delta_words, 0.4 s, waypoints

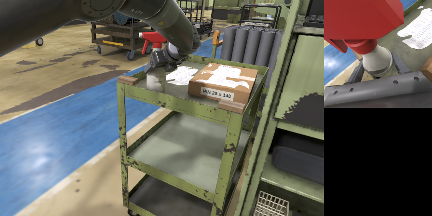R -10 258 845, -40 62 67, 86 0 51, 76. Camera 1168, 2 45 89, 100 -4 0

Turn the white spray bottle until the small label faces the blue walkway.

R up 1 cw 6 close 10
